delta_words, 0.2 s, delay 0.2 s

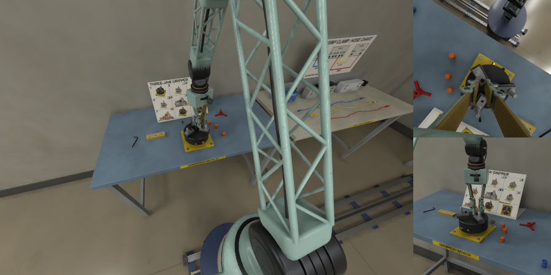R -35 597 654, 0 100 0, -78 0 -62, 19. Camera 745, 0 74 67, 100 0 0

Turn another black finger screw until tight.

R left 4 near 5 ccw 38
